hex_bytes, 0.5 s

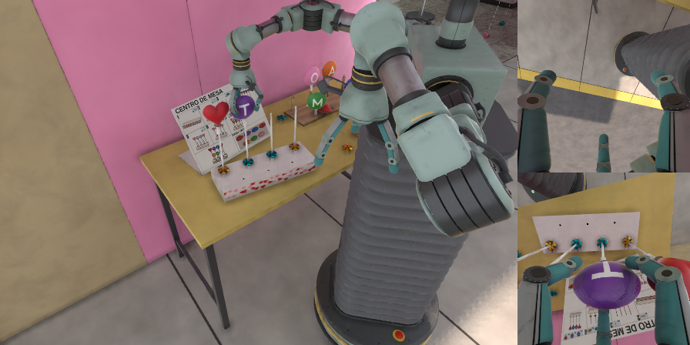R -80 663 1110, -1 100 -6, -99 0 13, 71, tips 0 -44 147, 38 22 146, -38 22 146. L 179 444 559, 0 100 0, 19 0 98, 142, tips 0 82 147, 71 -41 147, -71 -41 147. Base. Camera 988, -3 66 75, 100 4 0

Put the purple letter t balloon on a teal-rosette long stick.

82B8036038008008007DE800800800800800800800800800800800800800800800000800800800800800800800800800800800800
